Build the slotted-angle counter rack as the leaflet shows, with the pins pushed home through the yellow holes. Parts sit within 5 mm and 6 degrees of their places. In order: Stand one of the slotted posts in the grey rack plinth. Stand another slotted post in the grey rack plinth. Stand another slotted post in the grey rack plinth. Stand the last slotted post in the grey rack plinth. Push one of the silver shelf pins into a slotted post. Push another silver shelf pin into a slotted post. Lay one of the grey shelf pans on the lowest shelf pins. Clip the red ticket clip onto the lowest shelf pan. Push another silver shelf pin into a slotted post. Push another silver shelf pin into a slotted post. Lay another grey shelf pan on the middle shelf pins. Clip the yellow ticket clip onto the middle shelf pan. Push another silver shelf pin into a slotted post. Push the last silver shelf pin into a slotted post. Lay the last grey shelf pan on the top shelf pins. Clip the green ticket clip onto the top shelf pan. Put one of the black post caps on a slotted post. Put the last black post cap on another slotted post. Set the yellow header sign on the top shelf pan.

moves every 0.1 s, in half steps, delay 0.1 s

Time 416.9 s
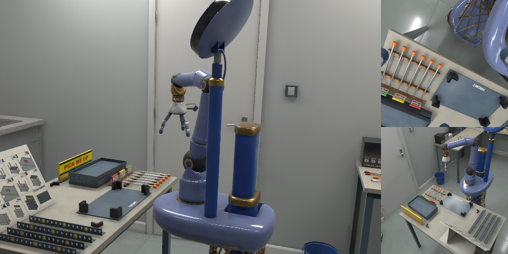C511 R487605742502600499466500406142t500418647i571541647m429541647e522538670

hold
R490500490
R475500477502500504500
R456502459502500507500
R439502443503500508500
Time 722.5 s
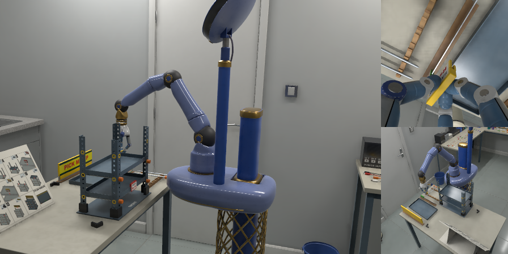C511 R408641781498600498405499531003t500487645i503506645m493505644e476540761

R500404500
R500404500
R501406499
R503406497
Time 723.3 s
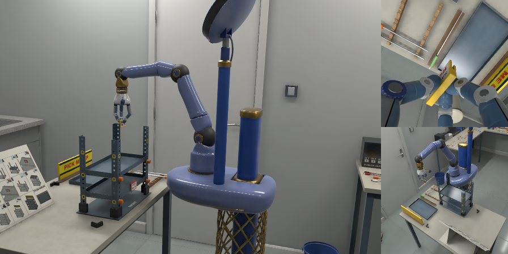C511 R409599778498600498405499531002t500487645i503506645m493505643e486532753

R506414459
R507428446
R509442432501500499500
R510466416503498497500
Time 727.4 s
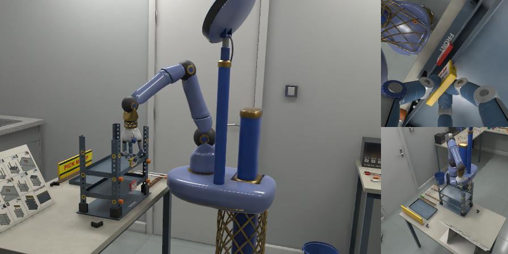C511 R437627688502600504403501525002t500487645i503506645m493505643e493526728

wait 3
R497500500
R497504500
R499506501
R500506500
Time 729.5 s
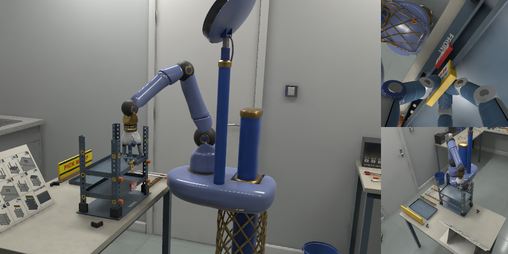C511 R436631688502600504403501525002t500487645i503506645m493505643e491527728

Rt500499500i501500500m499500500
R500502500t500499500i501500500m499501500
Rt500498499i501500499m499500499
Rt500498499i502500499m499500499
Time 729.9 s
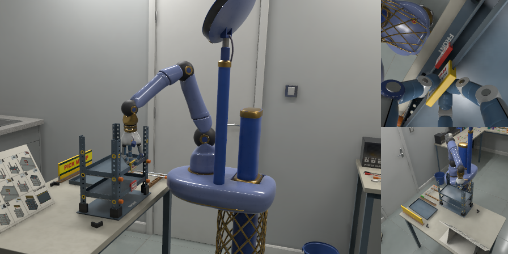C511 R436632688502600504403501525008t500484646i505507645m491507644e491527728

R500498500t500491500i514505500m492504501
R500494500t500483501i519508501m486507502
R500486500t500486501i518508501m486507502
R501478499t500493501i511505502m490505502
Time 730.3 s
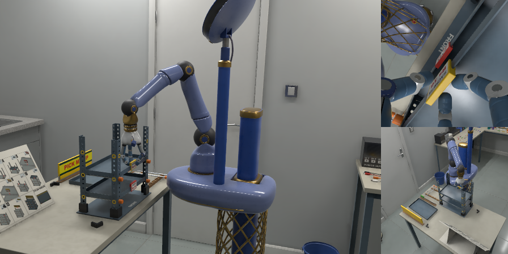C511 R436630688502600504403501525036t500470646i520513646m480512645e492527728

R503470500t500500501i506502501m494503501
R506464500
R508462497t500501500
R508466497
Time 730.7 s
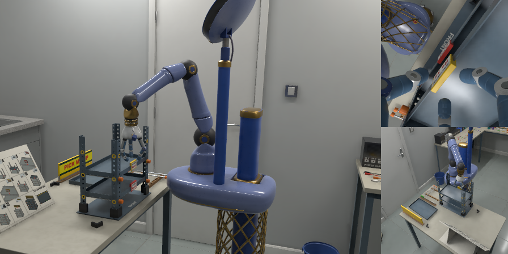C511 R437623688501600504403501525044t500469647i526515647m474515646e497525728

R506480500
hold
hold
hold
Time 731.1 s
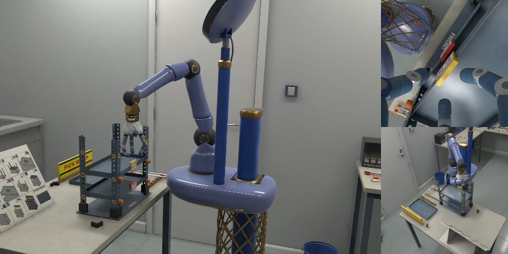C511 R438620688502600504403501525044t500470647i526515647m474515646e498525728

B499500500
B495501500
B488503500
B482505500
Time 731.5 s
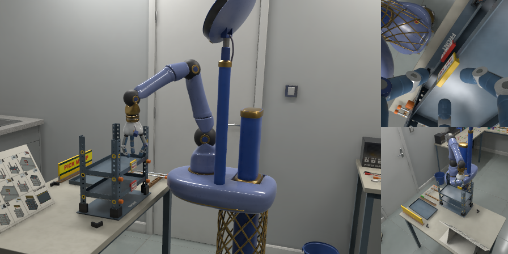C511 R440620686502600504403501525044t500470647i526515647m474515646e500525727

R503498497 B476506500
B470507500
B464508500
B460510501
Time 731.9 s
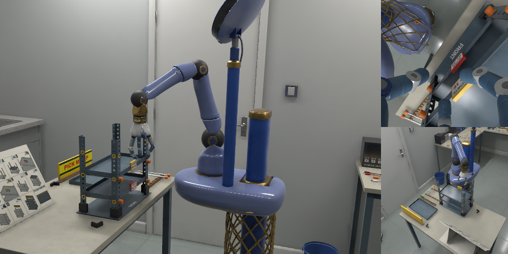C511 R452620679502600504403501525044t500470647i526515647m474515646e511525719

B456511501
B452512500
B448513500
B445513500
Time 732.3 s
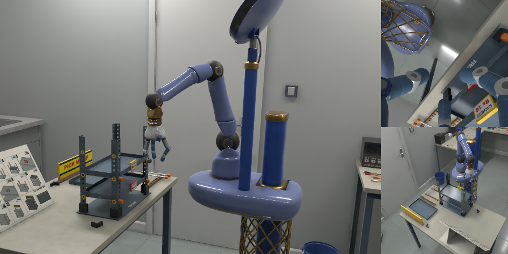C511 R467620669502600504403501525044t500470647i526515647m474515646e525525711

B442514500
B442514501
B440515501
B439515500
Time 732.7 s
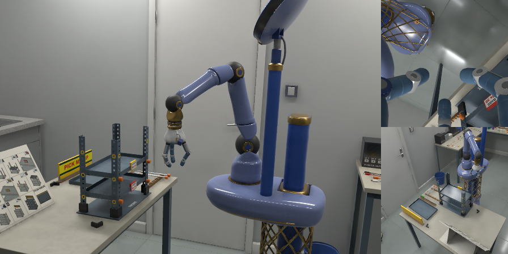C511 R492620652502600504403501525044t500470647i526515647m474515646e552525693

B441514500
B441514500
B444514500
B445514500
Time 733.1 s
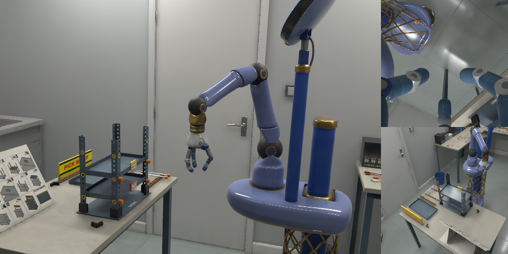C511 R514620638502600504403501525044t500470647i526515647m474515646e574525679

B448513501
B453511501
B457510500
B460510500
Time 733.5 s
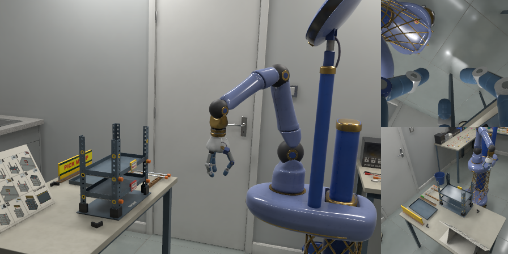C511 R533620626502600504403501525044t500470647i526515647m474515646e593525667

B466509500
B471507500
B477505500
B483504500
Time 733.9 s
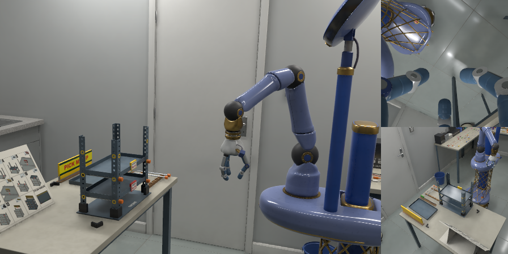C511 R545620619502600504403501525044t500470647i526515647m474515646e604525660

B489503500
hold
hold
hold
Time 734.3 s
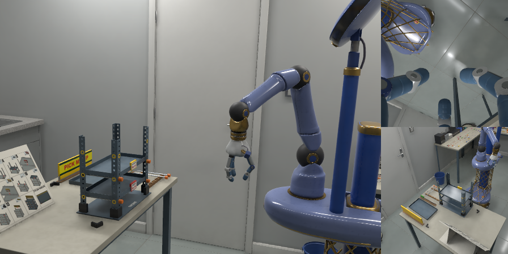C511 R547620617502600504403501525044t500470647i526515647m474515646e607525658

hold
hold
Rt500498501i502501501m498501501
Rt500487504i511506504m488506504
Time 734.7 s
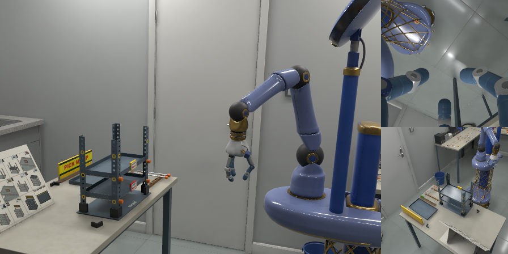C511 R547620617502600504403501525044t500470647i526515647m474515646e607525658

Rt500470504i527515504m473516504
Rt500460501i538521500m463521500
Rt500464497i535520496m466520496
Rt500478496i522513495
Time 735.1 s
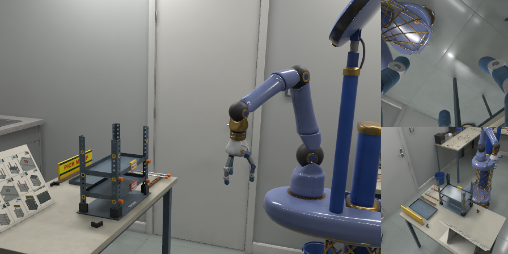C511 R547620617502600504403501525112t500435651i556532651m445532651e607525658

Rt500486496
Rt500493498
hold
Rt500501500
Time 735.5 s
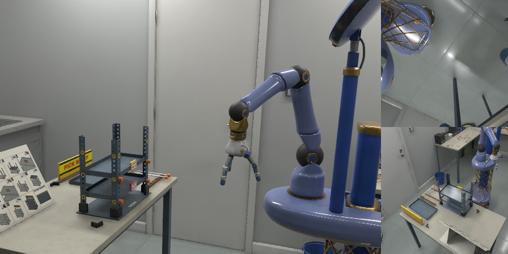C511 R547620617502600504403501525142t500416646i571541647m429541647e607525658

R499500501
R485506508497504503500
R460514517495510509500
R429526532492516514500
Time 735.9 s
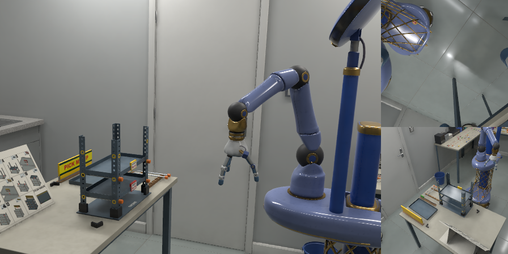C511 R543622619499600502404499528142t500418647i571541646m429541646e605525659

R401536550488522522500
R379546573485526527500e452516534
R360552602484532534500e445522547
R353558634484536540500e445528556
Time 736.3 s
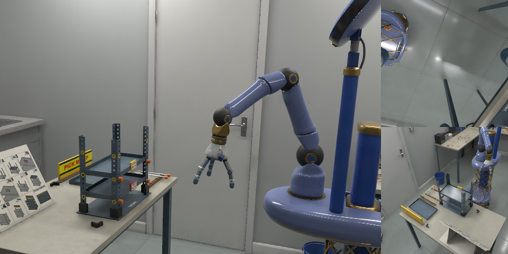C511 R515631634480598494413486548142t500418647i571541646m429541646e593530666

R357560662485540546500e447534565
R371562691486542550500e452540578
R393562717490540551500e459546591
R422560736492540553500
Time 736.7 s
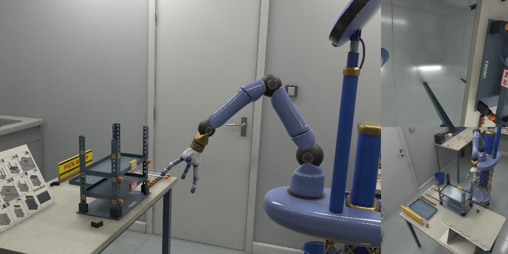C511 R484644674448585495440467573142t500418647i571541646m429541646e582539683

R457556739493538554500
R494554735498536552500e492562599
R524550726499534551500e502564595
R550544698499528548500e514564590
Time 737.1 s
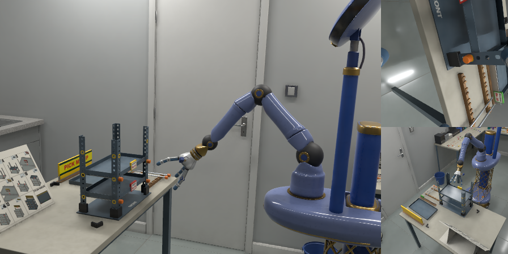C511 R478655725421560509476455586142t500418647i571541646m429541646e580553706

R569538672503524544500e523564584
R580532643503522538500e528560575
R582526612501518534500e530554564
R578522587501514528500e529550554
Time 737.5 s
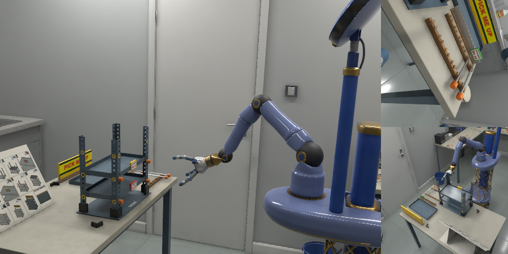C511 R491660755410539521500452588142t500418647i571541646m429541646e584562719

R564516563502510521500e527540542
R545510540502508516500e521528528
R526506522e510518515
R510502507500502503500e503508506
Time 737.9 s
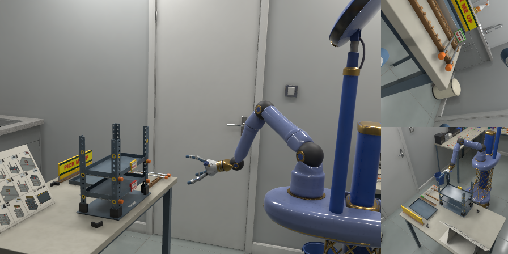C511 R503662768407526528513453587142t500418647i571541646m429541646e590571729

R501500501e500502503
Re499502501
hold
hold
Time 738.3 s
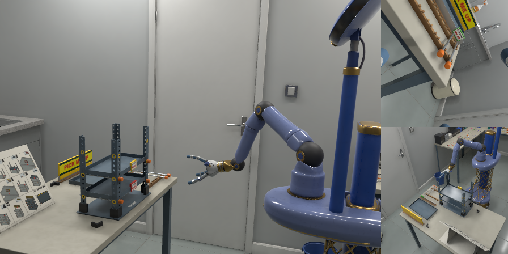C511 R503663768407525528514453587142t500418647i571541646m429541646e590572729

hold
hold
R501498499
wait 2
Rt500501500i499499500m501499500
R496502502t500507500i494497500m506496500
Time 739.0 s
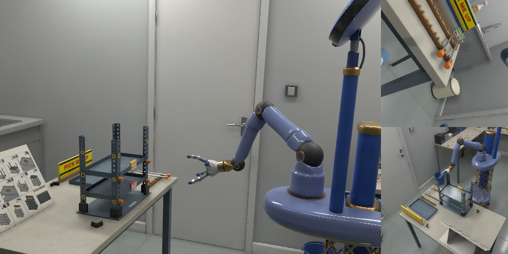C511 R504662768408525528514453587142t500418647i571541646m429541646e590571729

R489504503t500512500i490494500m510494500
R482506505t500511500i490494500m510494500
R478508506t500509500i490494500m510494500
R476510508t500506500i490494500m510494500
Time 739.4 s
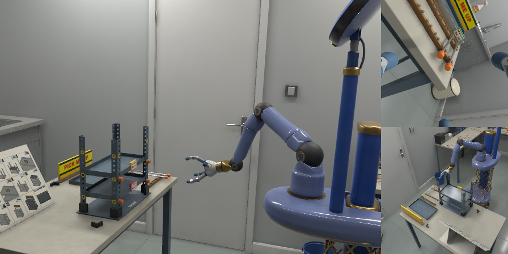C511 R500664769407525528514453587120t500432647i559534647m441534647e588574729

R476510508t500505500i490494500m510494500
R476508508t500505500i490494500m510494500
R476508508t500506500i490494500m510494500
R476508508t500508500i490494500m510494500
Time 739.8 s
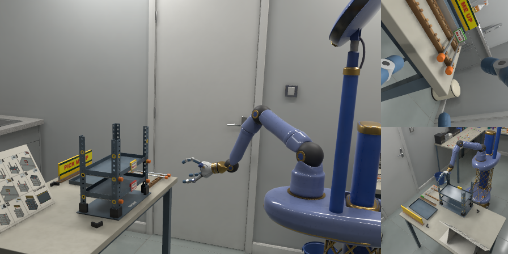C511 R494666771407525528514453587097t500438647i547527647m453527647e586577729

R478508506t500509500i490494500m510494500
R478508506t500509500i490494500m510494500
R476508508t500509500i489494500m511494500
R476510508t500508500i489494500m511494500
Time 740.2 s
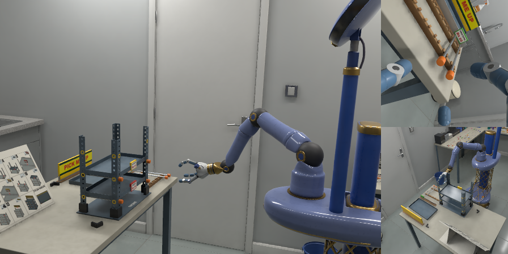C511 R490668772407525528514453587075t500448647i537521647m463521647e584580729

R476508508t500510500i489494500m511494500
R476508508t500512500i489494500m511494500
R475508507t500512500i489494500m511494500
R475508507t500513500i495497500m505497500
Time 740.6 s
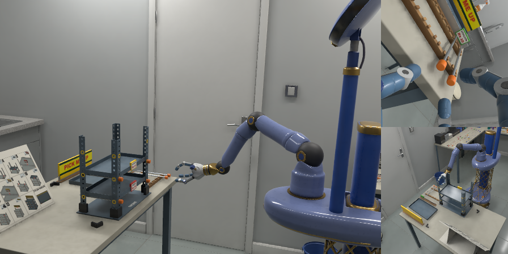C511 R484670774407525528514453587044t500463647i523513647m477513647e581586729

R476510508t500513500i495497500m505497500
R476508508t500513500i497498500
R478508506t500504499i493496498m507496498
R482506505t500512494i481489490m518489490
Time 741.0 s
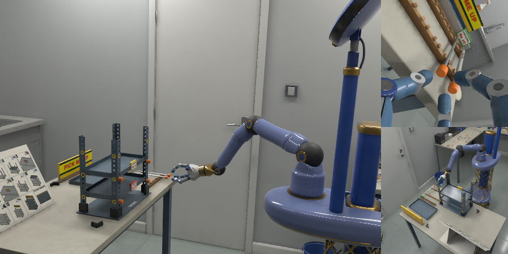C511 R478672776407525528514453587026t500477647i518510647m483510647e578590729

R487504505t500502499i498499499m502499499
Rt500510497i492495496m508495496
R499500501t500496503i510505505m491506505
Rt500498501i504502502m497502502
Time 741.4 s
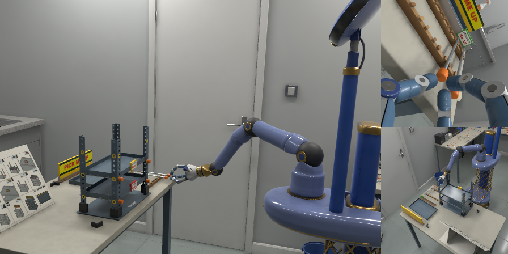C511 R476672776407525528514453587009t500484644i509505643m491505643e578592729

Rt500496503i508505504m492505504
hold
R496500502t500500501i503502501
R492502503
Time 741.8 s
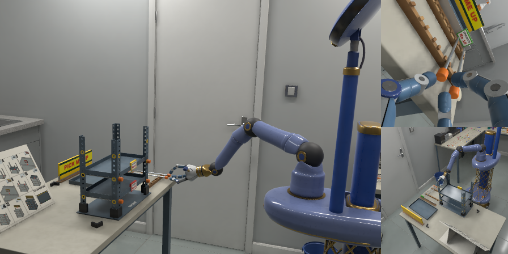C511 R476673776408525528514453587022t500480647i516509647m484509647e578592729

R485506505
R482510505
R480510506
R480508506
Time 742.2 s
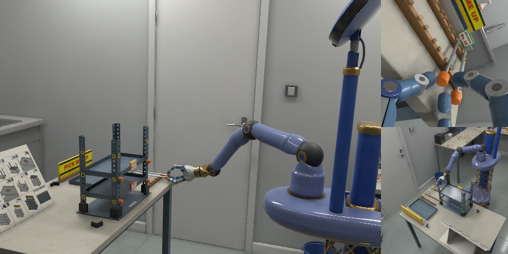C511 R473674777407525528514453587023t500480647i517510647m483510647e576595728

R485506505
R490504505
R494502503
R499500501
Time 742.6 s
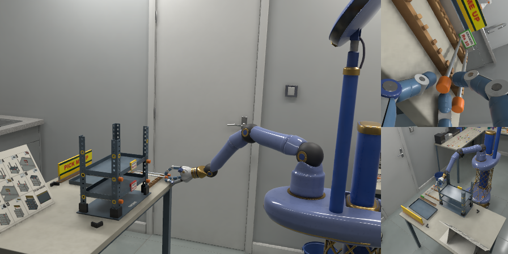C511 R469675779407525528514453587023t500480647i517510647m483510647e575600727

hold
hold
R500500500t500504500i498499500m502498500
Rt500506500i496498500m504497500
Rm505497500
